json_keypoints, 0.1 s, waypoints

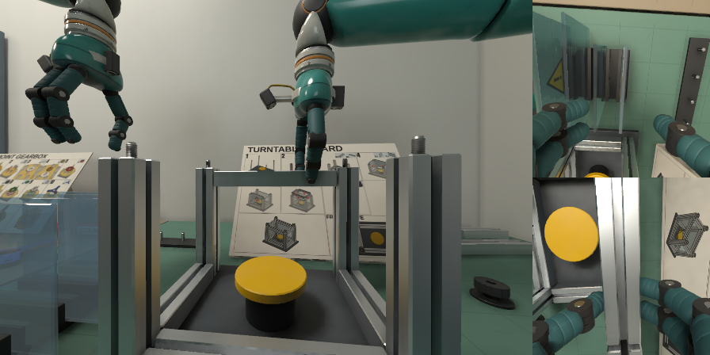R 475 -32 179, 1 4 -100, 100 1 2, 23, tips 0 -20 145, 12 20 146, -12 20 147. L 448 315 236, 0 0 -100, 100 1 0, 56, tips 0 37 145, 12 -35 146, -12 -36 147. Base. Head 6 0. Camera 190 9 172, 100 10 0, 10 -100 0
{"right": {"points": [473.2, -36.5, 298.8, 453.4, -31.8, 178.6, 496.5, -31.3, 179.2], "thumb": [0.0, -20.0, 144.6], "index": [11.5, 20.3, 146.3], "middle": [-11.5, 20.0, 146.5]}, "left": {"points": [447.6, 314.6, 355.8, 485.8, 314.8, 236.0, 410.2, 314.3, 235.7], "thumb": [0.0, 37.2, 145.4], "index": [11.5, -35.4, 146.4], "middle": [-11.5, -35.6, 146.5]}, "base": [0.0, 0.0, 0.000], "head": [0.097, 0.002]}

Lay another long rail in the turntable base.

{"right": {"points": [473.0, -35.7, 287.6, 459.7, -31.0, 167.6, 488.9, -30.7, 167.9], "thumb": [0.0, 10.0, 129.5], "index": [11.5, -6.6, 133.4], "middle": [-11.5, -7.3, 134.6]}, "left": {"points": [447.0, 314.7, 356.0, 485.6, 314.7, 236.2, 409.3, 314.1, 235.8], "thumb": [0.0, 37.3, 145.4], "index": [11.5, -35.1, 146.4], "middle": [-11.5, -35.0, 146.6]}, "base": [0.0, 0.0, -0.001], "head": [0.085, 0.005]}
